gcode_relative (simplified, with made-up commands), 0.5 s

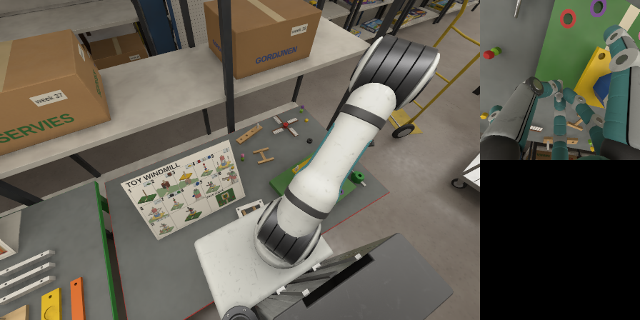R 279 -466 158, -3 8 -100, 44 90 6, 7, tips 0 -11 146, 89 -29 145, 6 9 147, -7 10 147, -100 -33 140. Base. Camera 4 151 888, 49 -25 -83, -46 -89 0

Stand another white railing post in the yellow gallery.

G91 G1 X-84.9 Y28.6 Z7.9 A-0.3 B-3.8 C-11.3 S0.0
